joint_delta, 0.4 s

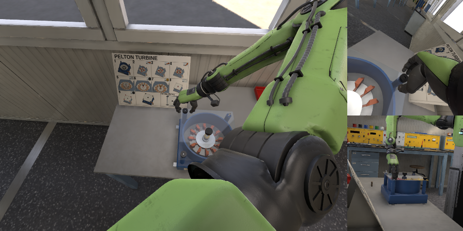R joints -52 109 113 4 75, 391 -329 173, 0 1 -100, 73 68 1, 40, tips 15 19 125, 23 75 126, 6 74 125, -10 40 66. Torso joints 749. Base. Head -37 57. Camera 106 -43 751, 43 -33 -84, -61 -80 0

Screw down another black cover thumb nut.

R481561469584405501t500500500i500501499m500500500r500500500 B500500500
